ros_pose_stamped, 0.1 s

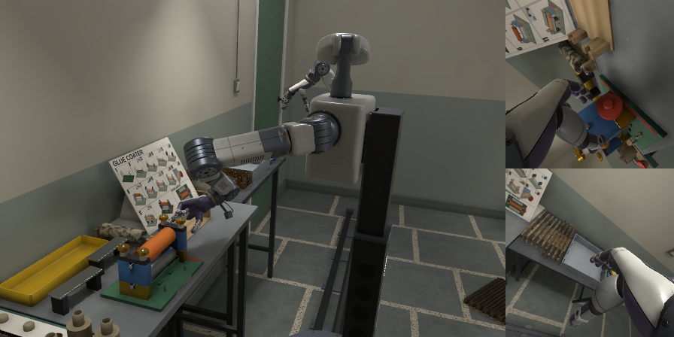R 340 -423 395, 0 0 -100, 100 0 0, 96, tips 15 -12 123, 21 106 124, 4 106 125, -13 107 122, -28 104 102. L 450 365 88, -16 94 -32, -97 -9 22, 71, tips 15 -4 125, 24 -90 125, 6 -90 125, -10 -40 66, -21 -39 59. Base. Camera -241 1412 701, 37 -88 -30, -91 -40 4
right_pose: {position: {x: 0.3400, y: -0.4225, z: 0.3952}, orientation: {x: 0.707, y: 0.707, z: 0.000, w: 0.000}}
right_gripper: {position: 0.0960}
right_thumb: {thumb_x: 0.0150, thumb_y: -0.0120, thumb_z: 0.1231}
right_index: {index_x: 0.0211, index_y: 0.1057, index_z: 0.1242}
right_middle: {middle_x: 0.0040, middle_y: 0.1062, middle_z: 0.1253}
right_ring: {ring_x: -0.0125, ring_y: 0.1067, ring_z: 0.1216}
right_little: {little_x: -0.0281, little_y: 0.1044, little_z: 0.1022}
left_pose: {position: {x: 0.4504, y: 0.3649, z: 0.0881}, orientation: {x: -0.553, y: 0.594, z: 0.488, w: 0.322}}
left_gripper: {position: 0.0707}
left_thumb: {thumb_x: 0.0153, thumb_y: -0.0040, thumb_z: 0.1246}
left_index: {index_x: 0.0236, index_y: -0.0896, index_z: 0.1255}
left_middle: {middle_x: 0.0060, middle_y: -0.0900, middle_z: 0.1252}
left_ring: {ring_x: -0.0097, ring_y: -0.0402, ring_z: 0.0659}
left_little: {little_x: -0.0214, little_y: -0.0389, little_z: 0.0592}
base: {forward: 0.0000, left: 0.0000, turn_left: 0.000}

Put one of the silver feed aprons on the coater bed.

right_pose: {position: {x: 0.3404, y: -0.4225, z: 0.3952}, orientation: {x: 0.707, y: 0.707, z: 0.000, w: 0.000}}
left_pose: {position: {x: 0.4516, y: 0.3651, z: 0.0892}, orientation: {x: -0.553, y: 0.595, z: 0.487, w: 0.321}}
left_gripper: {position: 0.0710}
left_thumb: {thumb_x: 0.0154, thumb_y: -0.0041, thumb_z: 0.1247}
left_middle: {middle_x: 0.0060, middle_y: -0.0899, middle_z: 0.1252}
left_ring: {ring_x: -0.0097, ring_y: -0.0403, ring_z: 0.0655}
left_little: {little_x: -0.0214, little_y: -0.0391, little_z: 0.0591}
base: {forward: 0.0000, left: 0.0001, turn_left: 0.000}
